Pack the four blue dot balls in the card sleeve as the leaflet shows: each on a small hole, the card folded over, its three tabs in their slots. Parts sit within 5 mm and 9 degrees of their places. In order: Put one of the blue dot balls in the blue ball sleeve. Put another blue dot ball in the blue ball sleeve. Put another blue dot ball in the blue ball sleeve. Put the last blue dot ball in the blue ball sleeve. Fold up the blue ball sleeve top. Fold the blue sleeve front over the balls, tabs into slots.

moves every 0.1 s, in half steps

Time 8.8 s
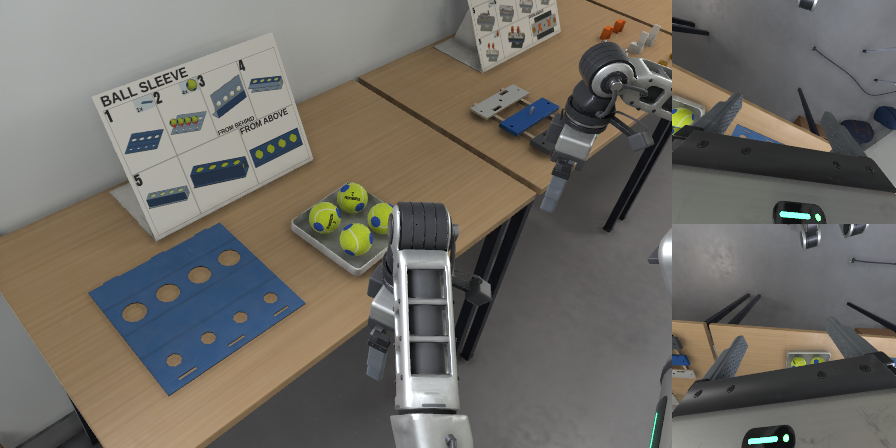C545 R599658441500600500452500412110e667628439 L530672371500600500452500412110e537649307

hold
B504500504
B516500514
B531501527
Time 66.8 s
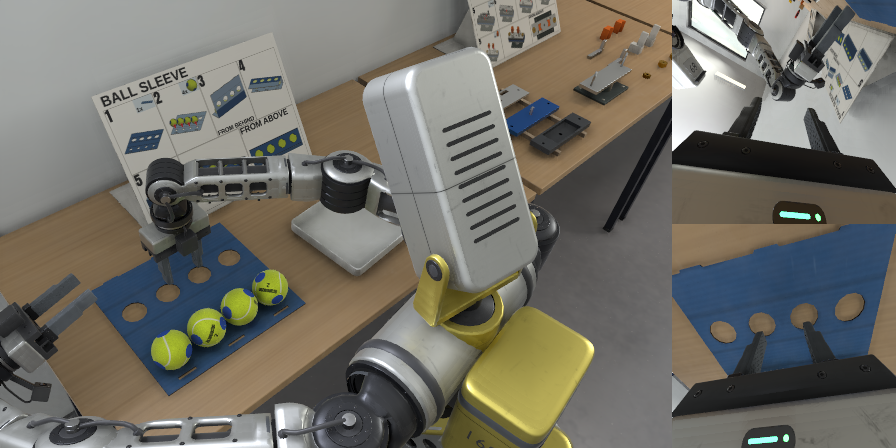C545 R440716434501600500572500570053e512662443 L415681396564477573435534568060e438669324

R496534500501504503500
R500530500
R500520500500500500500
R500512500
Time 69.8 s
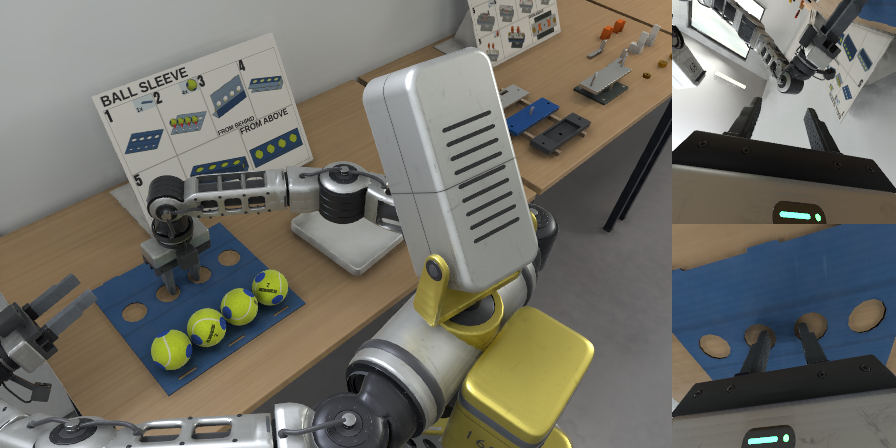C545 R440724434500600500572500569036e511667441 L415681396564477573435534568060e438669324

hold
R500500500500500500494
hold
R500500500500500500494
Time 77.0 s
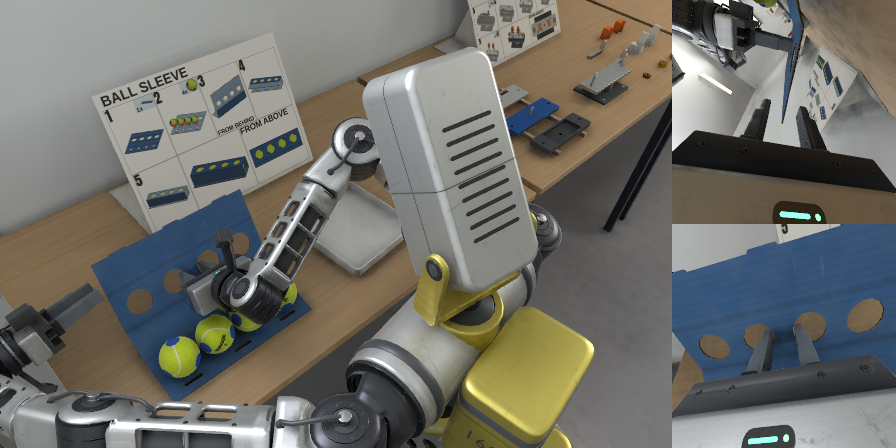C545 R447705427440549563572500569030e516649447 L414693404567488573440548563037e439675335

hold
hold
L501502503500500500497
L501502503498500499496
R500502500 L505502504
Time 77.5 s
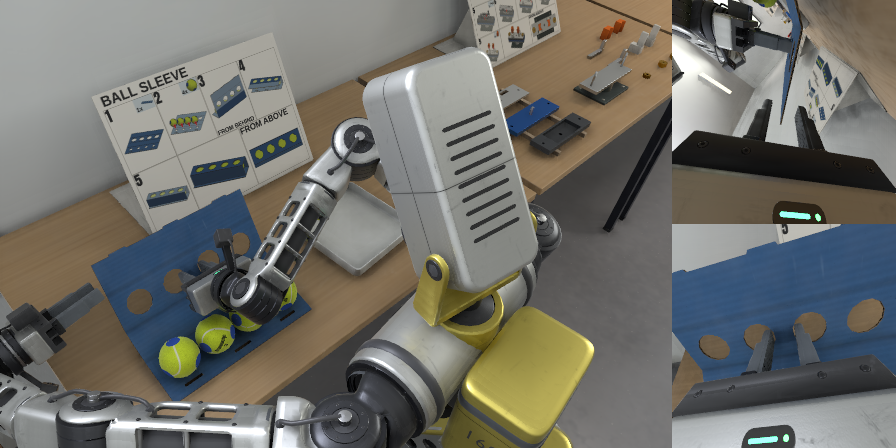C545 R447705426440549563572500569030e516649447 L414694404567488573440549563033e439675335

L506502505498500499497
R500504500 L506502507498500499500
R501504498 L507504508497500497497
R501504498 L508506510497500497500
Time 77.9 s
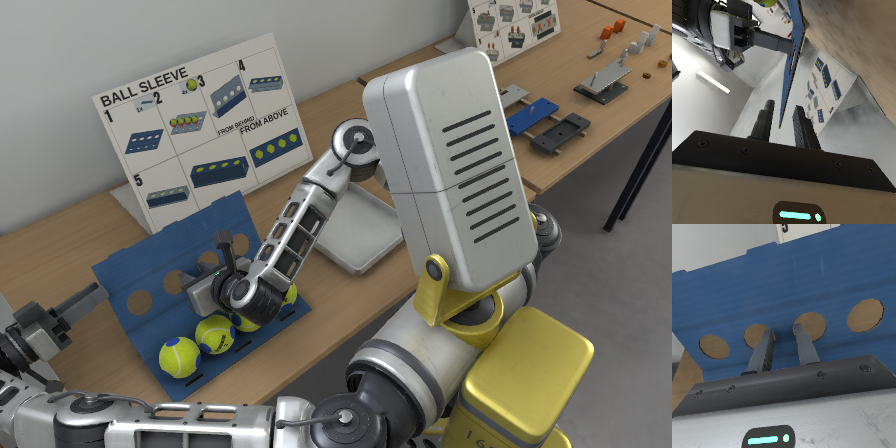C545 R447706426440549563572500569030e515649447 L416694406567488574441551562027e439674334

L510504511497500497497
R502504501 L510504511497500497500
L507504508496500498500
R500502500 L506504507496500498500
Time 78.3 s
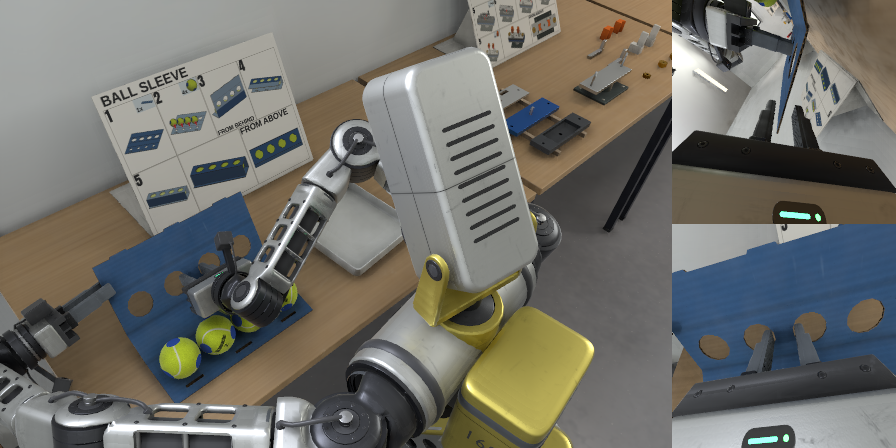C545 R447706426440549563572500569030e515650447 L418695408566489574442554561024e439673334

R500502500 L506504507
hold
L502502501
R500500500 L502500501
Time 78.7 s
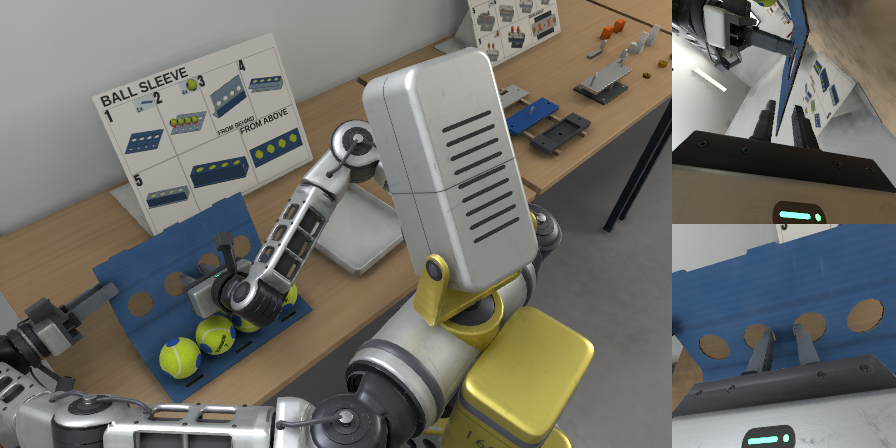C545 R447707426440549563572500569030e515650447 L419696409566489574442554561024e438673334

hold
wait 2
L500500500498500499490
L501500498498500499484
hold
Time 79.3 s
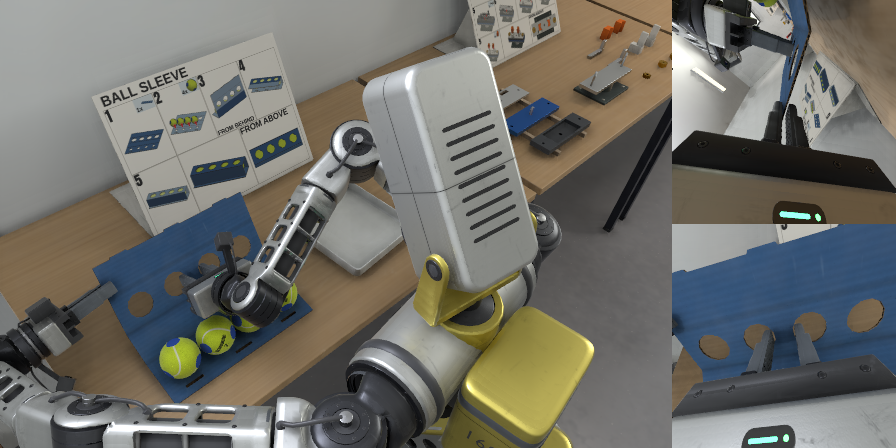C545 R447707426440549563572500569030e515650447 L419696409566489574442555560006e438673333

hold
L500500500502500501494
hold
hold
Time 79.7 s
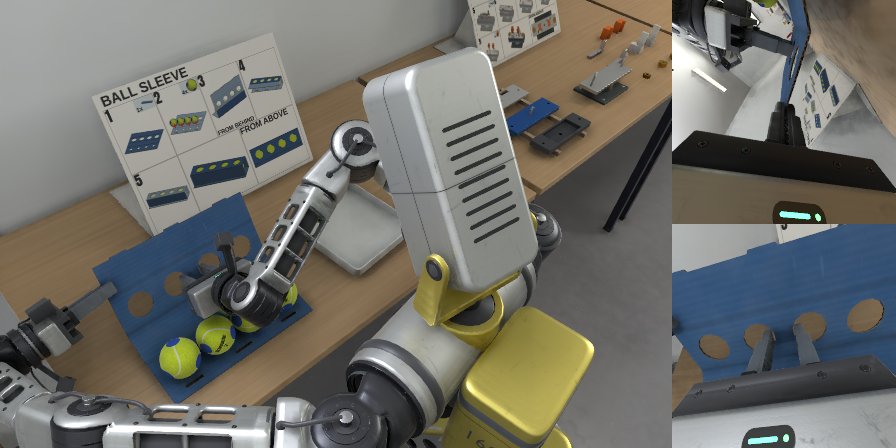C545 R447707426440549563572500569030e515650447 L419696409566489574442554561002e438673333

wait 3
R500500500502500501514
R500500500502500501508
hold
L500498500
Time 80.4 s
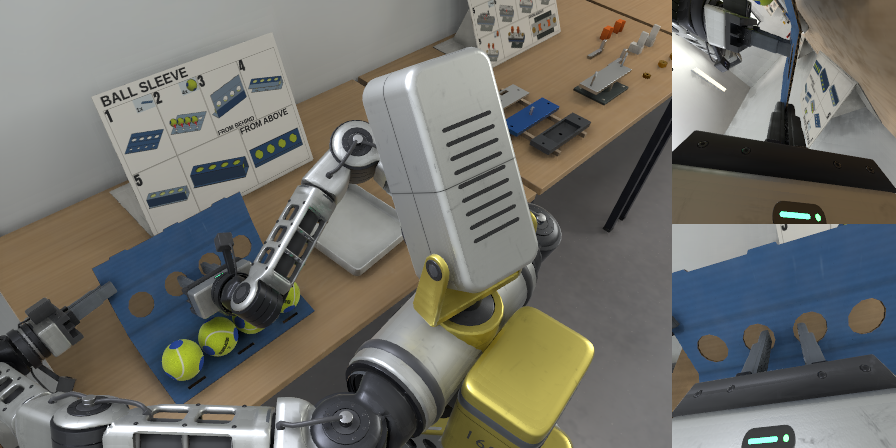C545 R447707426440549563572500569038e515650447 L419696409566489574442555560002e438673333

R500500500500500500504
hold
L500500500500500500500
hold
R503498497
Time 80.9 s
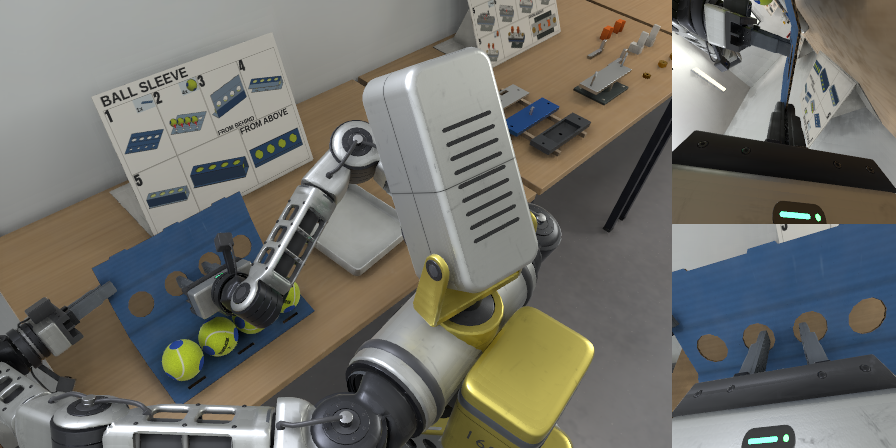C545 R447707426440549563572500569042e515650447 L419696409566489574442555560002e438673333

R507496494e500492496
R509494491e501488494
R511492490
R510492492
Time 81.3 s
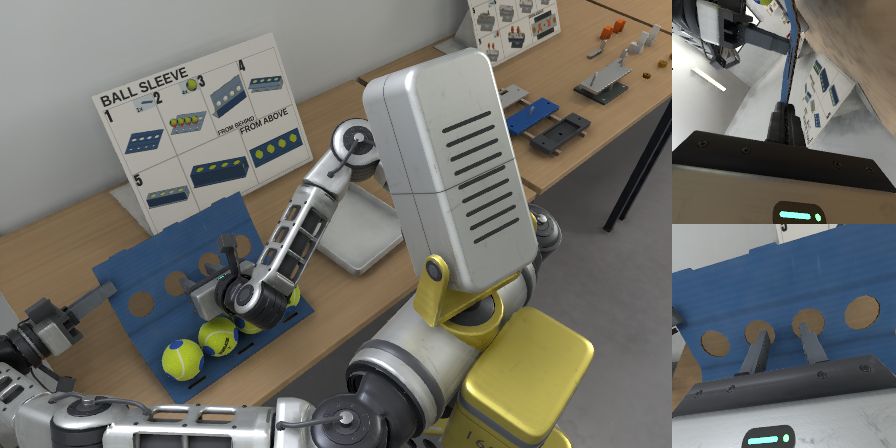C545 R449706425440549563572500569042e515648446 L419696409566489574442555560002e438673333

hold
hold
R500500500
hold
R501498498500498500500
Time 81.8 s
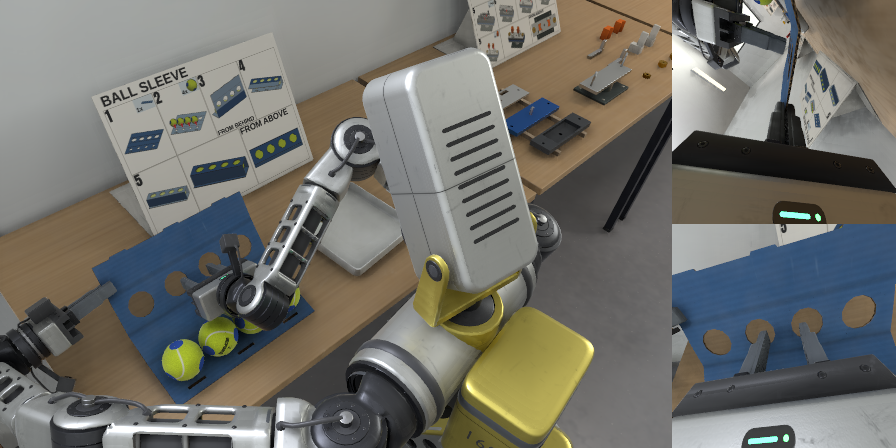C545 R450705424440549563572500569042e515648446 L419696409566489574442555560002e438673333

R505496498500496500500
R510494498498492499496
R512492497498486499500
R518488495499480497496
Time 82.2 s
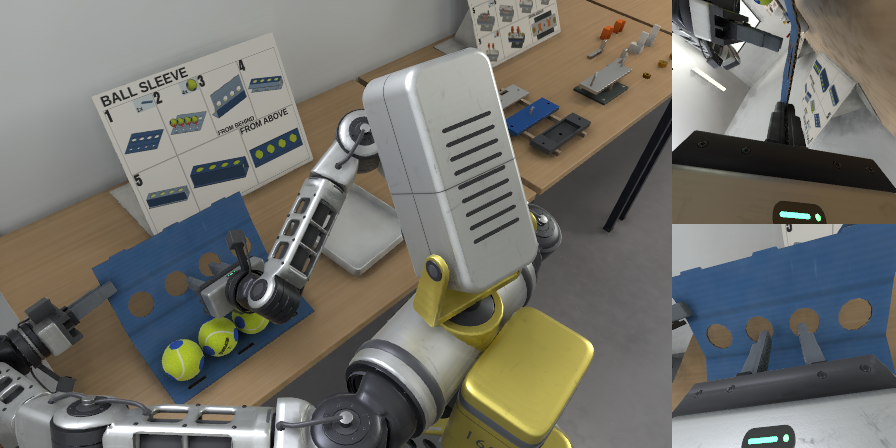C545 R452704424435550558566500575034e517646449 L419696409566489574442555560002e438673333

R522484495497476497500 L500502500
R524482495497472497495
R526482496498470495500
R528482495498468495494
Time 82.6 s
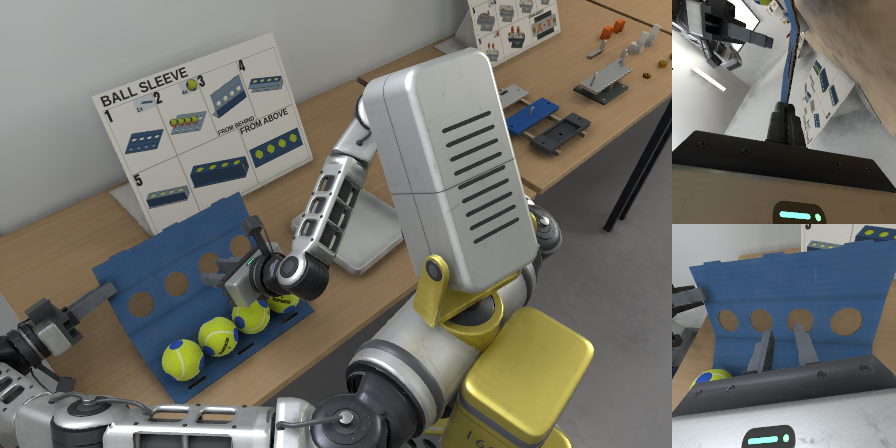C545 R458700422426553541548499588023e524641458 L419696409566489574442555560002e438673333

R529482493496468494500
R530484492498468495496
R532488492498468495500e548480539 L500502500
R534494493498468495500
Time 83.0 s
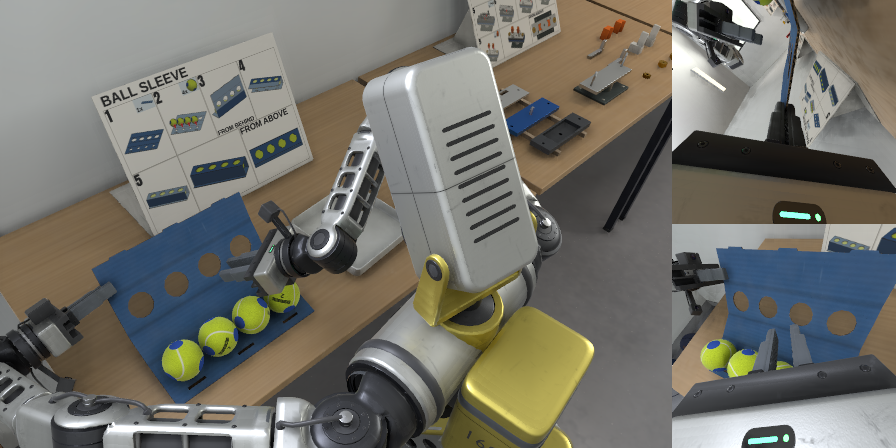C545 R465696421420556521526500597019e534637468 L419696409566489574442555560002e438673333

R536498492500468496500
R535500491500468496496
R532500492501470494500 L502502501
R533500491502470495497e548492526
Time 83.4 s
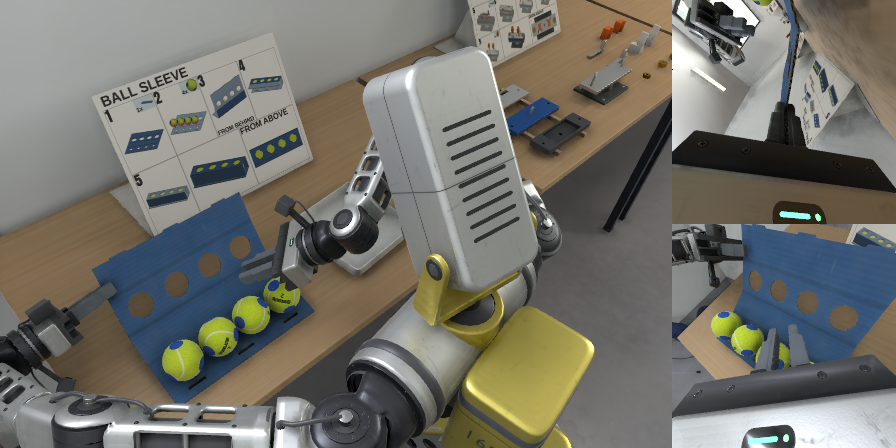C545 R472696419420560502502498600012e545636476 L419697409566489574442555560002e439673334

R535500490502468496500e551490523
R535500490500468496500
R535502491501468494500
R535502491501468494497
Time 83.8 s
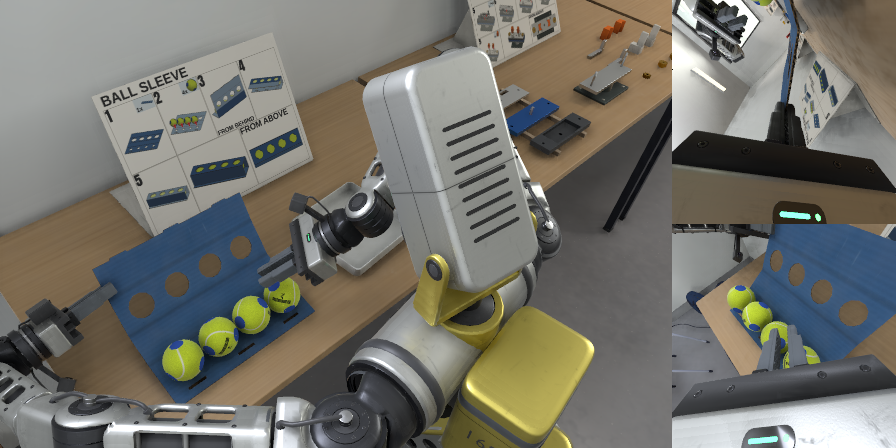C545 R480696417424562484477498597007e557634481 L419697409566489574442555560002e439674334

R535502491501468494500
R537502490502468495500e546476501
R537502490502468495500e543466493 L501502498
R537502490501468494500e537460486
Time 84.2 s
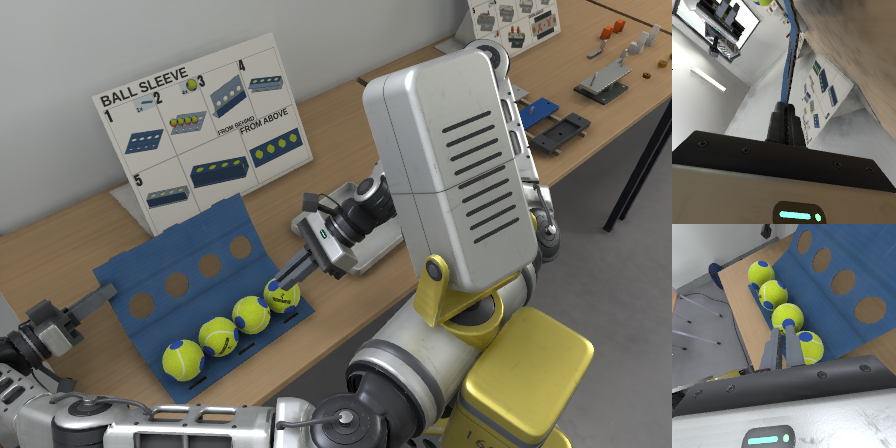C545 R488697415432566467454498589007e567630482 L419697409566489574442555560002e439674333

R537502490500468496500e529446474
R536506492500472496497e522438462
R534512498500476496500e509442456 L500502500
R529520504501480498500
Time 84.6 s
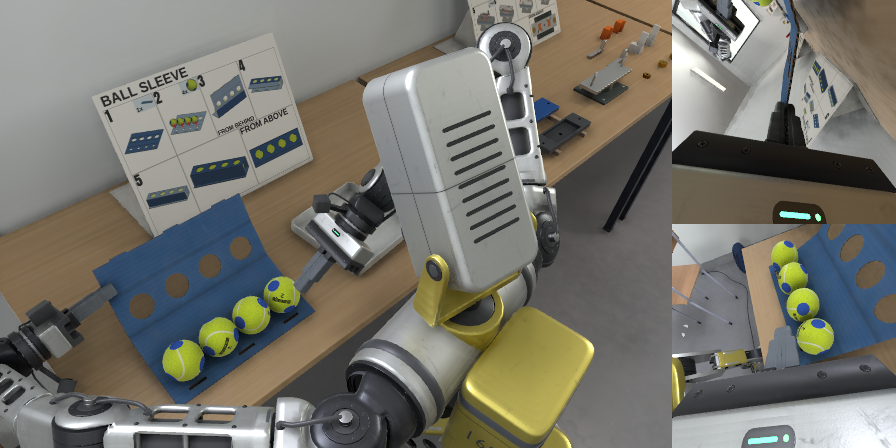C545 R495699414442567454437500578000e572618475 L419697409566489574442555560002e439674333

R524530511501486498500
R519540515 L502502501
R515548520500498500500 L503502499
R513550519
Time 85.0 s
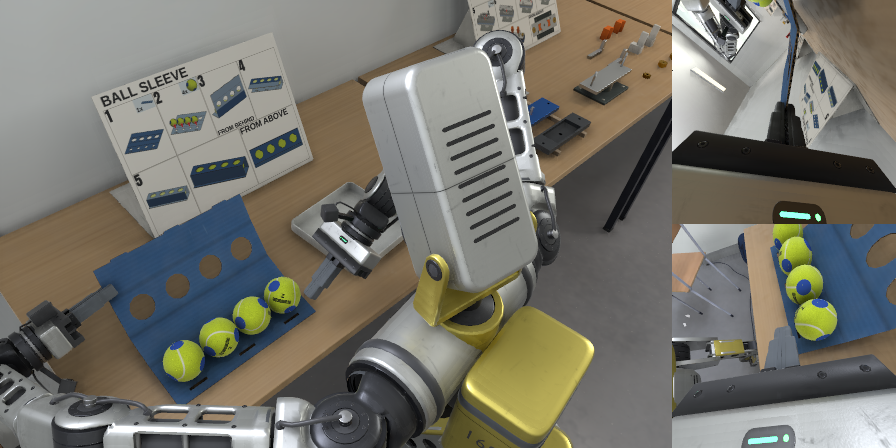C545 R499708418445567451434500575000e573624479 L419697409566489574442555560002e439674333

R509548515499500502500
R502544510 L500502500
R499538508
R498526505
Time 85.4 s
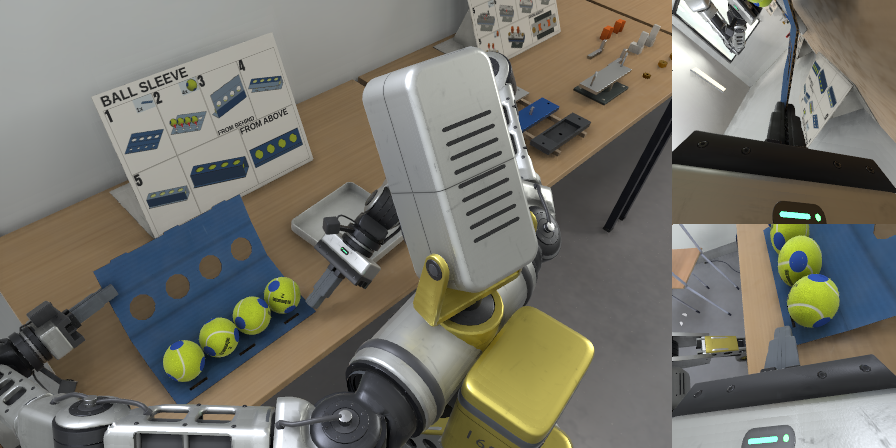C545 R500717420444567451434500575000e574638487 L419698409566489574442555560002e439674334

R499516502
R500510500
hold
hold
hold
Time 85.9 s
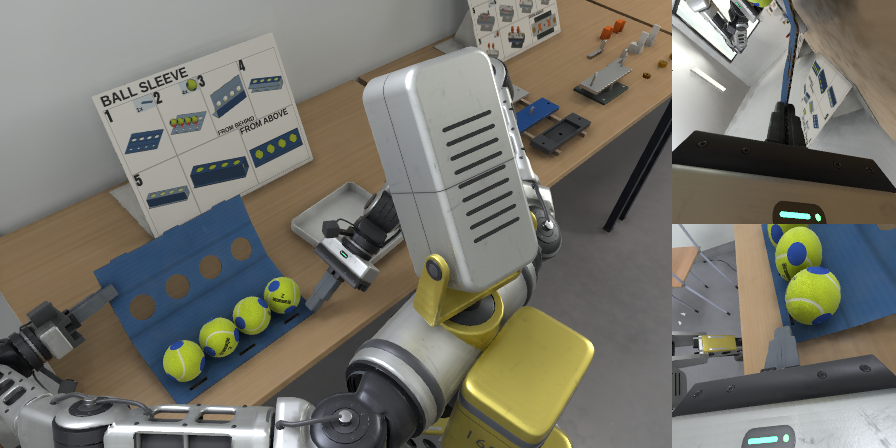C545 R500719420444567451434500575000e573641488 L419698409566489574442555560002e439674334

R497500501
R494502504
R492504507
R492506507
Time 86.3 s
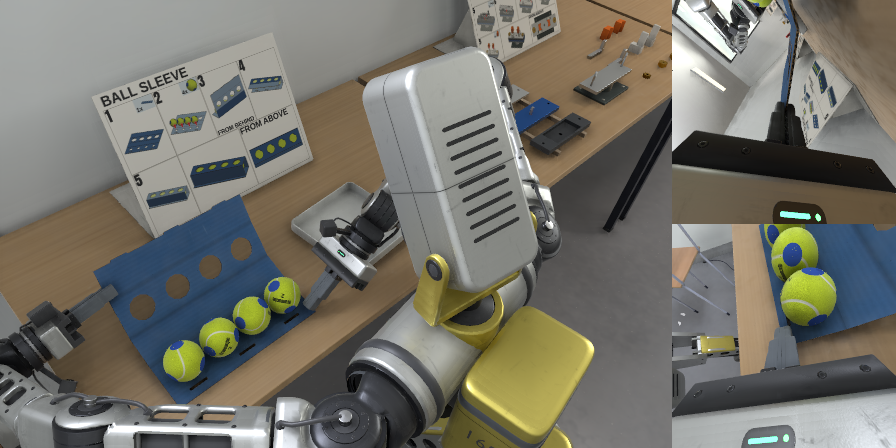C545 R499719421444567451434500575000e573641488 L419698409566489574442555560002e439674334

R495508506
R497508503
R500506500
hold
